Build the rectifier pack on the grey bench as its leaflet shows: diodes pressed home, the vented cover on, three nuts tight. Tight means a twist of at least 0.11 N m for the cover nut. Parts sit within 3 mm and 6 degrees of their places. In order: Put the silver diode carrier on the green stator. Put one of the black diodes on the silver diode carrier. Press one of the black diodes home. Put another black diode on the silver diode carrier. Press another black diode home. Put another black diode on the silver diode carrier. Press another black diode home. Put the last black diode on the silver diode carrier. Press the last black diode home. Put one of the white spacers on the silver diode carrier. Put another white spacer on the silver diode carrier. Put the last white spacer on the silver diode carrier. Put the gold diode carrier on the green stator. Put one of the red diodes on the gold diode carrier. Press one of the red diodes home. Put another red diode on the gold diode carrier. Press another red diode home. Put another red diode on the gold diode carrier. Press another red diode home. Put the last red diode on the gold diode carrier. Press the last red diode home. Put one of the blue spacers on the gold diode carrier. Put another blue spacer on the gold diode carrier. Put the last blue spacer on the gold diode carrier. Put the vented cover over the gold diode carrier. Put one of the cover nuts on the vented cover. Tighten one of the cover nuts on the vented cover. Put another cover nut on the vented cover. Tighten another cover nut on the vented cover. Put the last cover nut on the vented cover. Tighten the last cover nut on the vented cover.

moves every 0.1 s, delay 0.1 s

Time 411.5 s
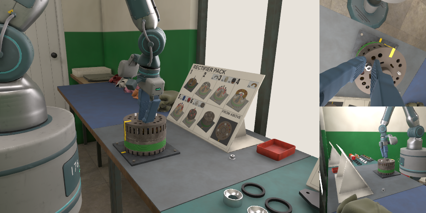C516 R487567448487597519445477580016e455420419

R499499497501481500500
R499499497501481500500
R499500496500482500500
R499500497500482500500
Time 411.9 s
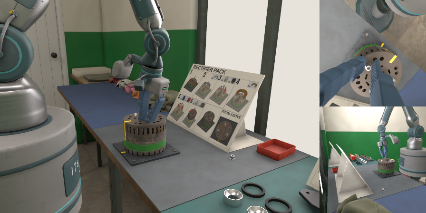C516 R487567447482597515425476561016e456421419

R500499497500481501500
R500499497500481501500
R500499497500482500500
R500499497500482499500
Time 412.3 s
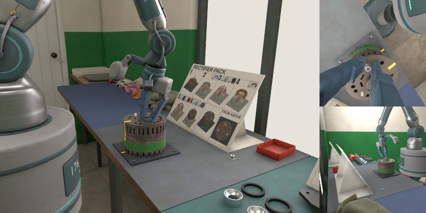C516 R487567446477597510411475538016e458422421

R500499497499481500500
R500500498499481500500
R501500498500482500500
R500500498500482500500
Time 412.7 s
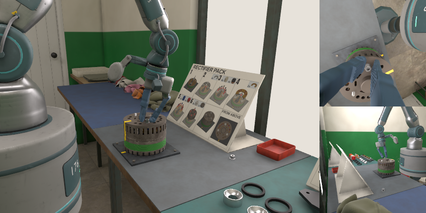C516 R488567445476597503404476512016e459423423

R500500497500481500500
R501499498500481500500
R501499498500482500500
R500500498500482500500
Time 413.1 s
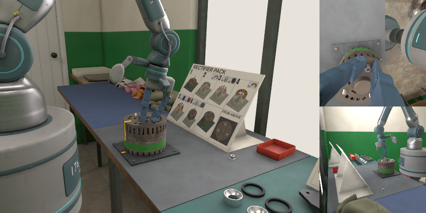C516 R488567445476597496404475485016e459424425

R500500498500481500500
R501500498500481500500
R501500498500482500500
R501500498499482500500
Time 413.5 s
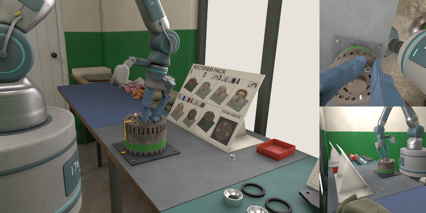C516 R489568444477597490412475459016e459425427

R502499499499481500500
R502499499500481500500
R501500498500482500500
R501500498500482500500
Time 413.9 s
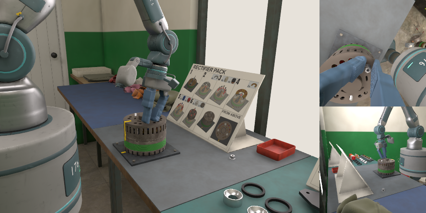C516 R490568444481597483427474436016e459425429

R501500499500485500500
R501499499500489500500
R500499499500494500500
hold
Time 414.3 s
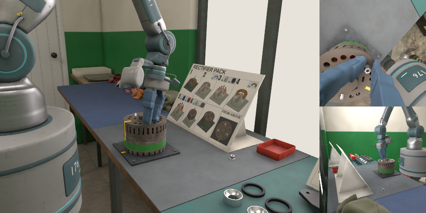C516 R490569444484597479443474422016e458425431

hold
R499500500500499499500
R499500501500497499500
R499500501
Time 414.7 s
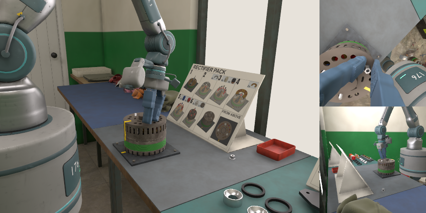C516 R491569444485597479445474420016e458425431

hold
hold
R500499500500500500493
hold
hold
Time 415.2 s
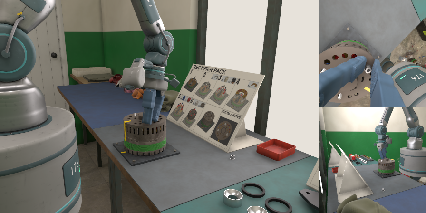C516 R490569444486597478447474419016e458425431

hold
hold
R500499500500500499496
R500499500500500499504
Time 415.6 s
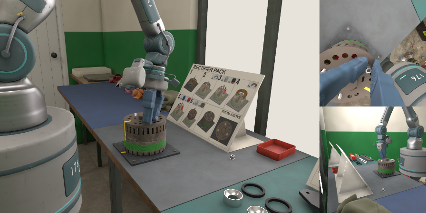C516 R490569445486597478447474419012e458426431

hold
R500499499
hold
hold
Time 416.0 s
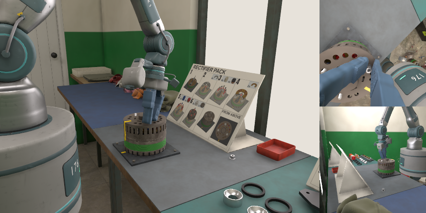C516 R490569445486597478447474419011e458426432

R499499499501505500500
R499499499501510500500
R498499499500514500500
R498499499500517500500
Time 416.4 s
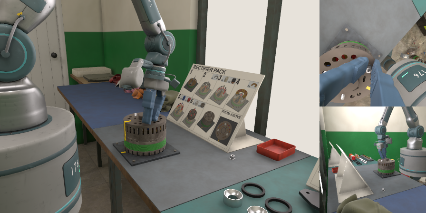C516 R490569445484597480440474424011e458426431

R498499499500519500500
R498499499500520500500
R498499499500520500500
R498499500500520499500
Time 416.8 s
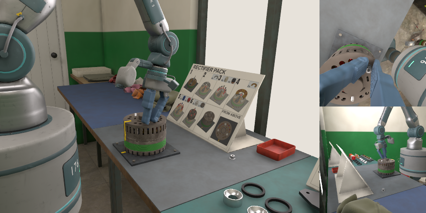C516 R489569445478596485421474444011e460426429

R498499500500519499500
R498499500500519500500
R498500500500520500500
R498500500501520500500
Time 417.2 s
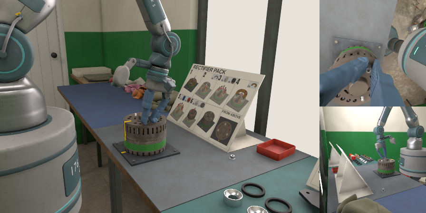C516 R489569445475596491409474468011e461426427

R498500500501520499500
R498499500500519499500
R498499501499519500500
R498499501500520500500
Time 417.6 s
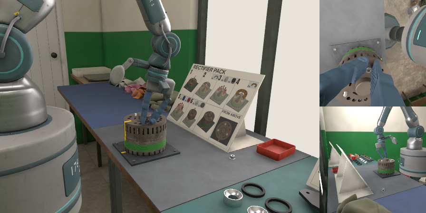C516 R488569445474597499404474495011e461425425

R498500501500520500500
R498500501500519500500
R498499501500519500500
R498499501500519500500
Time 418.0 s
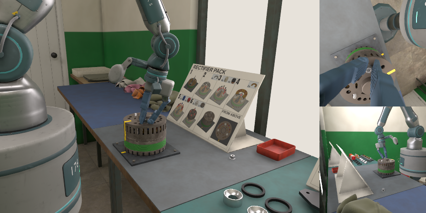C516 R487569446475596507406474523011e461424423

R498500501500519500500
R499500501500519500500
R499500501500520500500
R499500501500520500500
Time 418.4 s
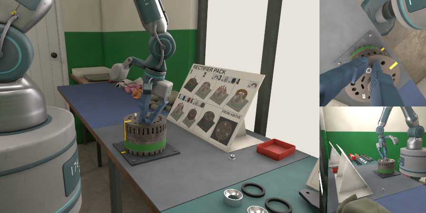C516 R487569447477596514417474549011e460423421

R499500501500519500500
R499499502500519500500
R499499502500519500500
R499499502500519500500
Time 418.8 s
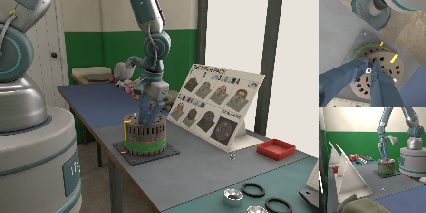C516 R487569448482596520434473570011e459422419

R500499502500519500500
R500499502500518500500
R500500501500515500500
R500500501500512500500
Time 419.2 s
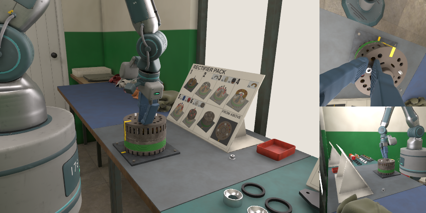C516 R487569449488596524456473586011e457421418

hold
R499500500500502500500
hold
hold
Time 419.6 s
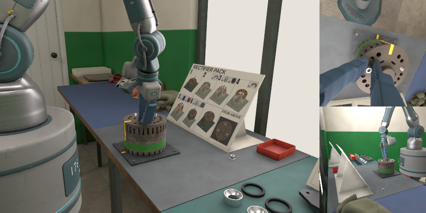C516 R487569449490596525463473589011e456421418

R499499500500499500515
R499499500500499501505
hold
R498500500
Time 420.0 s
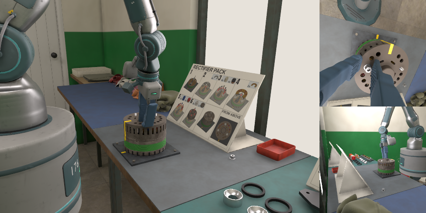C516 R487569449490596525463473589020e456421418

hold
R498499500500499500500
R499499499500496500500
R499499499500491500500
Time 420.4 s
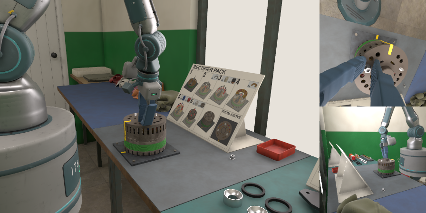C516 R487569449489596525462473589016e457421418

R498499498500486500500
R498498497500483499500
R498498497500482500500
R499499497500482500500
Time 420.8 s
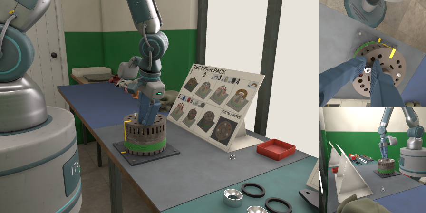C516 R487569449485596522444473578016e457421419

R499499497500482500500
R499499496500481500500
R499499496499481500500
R500499497499482500500
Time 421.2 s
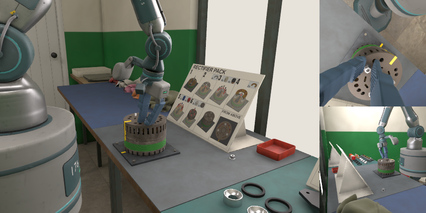C516 R487569447479596517425473560016e459422420

R499499497500482500500
R500499497500482500500
R500499497500482500500
R500499497500481500500
